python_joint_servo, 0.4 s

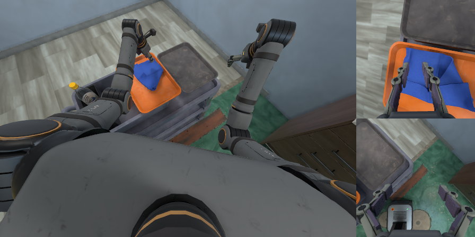R joints 28 -9 108 -13 -110 -5, 583 -192 1101, 44 -5 -90, -1 -100 5, 106. L joints 39 12 66 12 -85 -39, 677 313 978, 35 0 -94, -52 -83 -20, 33. Torso joints 819. Camera 110 12 1526, 35 7 -93, 20 -98 0
right.servo_j([0.489, -0.163, 1.890, -0.230, -1.913, -0.086])
right.gripper.move(0.106)
left.servo_j([0.681, 0.213, 1.159, 0.202, -1.489, -0.680])
left.gripper.move(0.033)
torso.move(0.819)

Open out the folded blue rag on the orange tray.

left.servo_j([0.629, 0.205, 1.277, 0.158, -1.614, -0.296])
left.gripper.move(0.032)
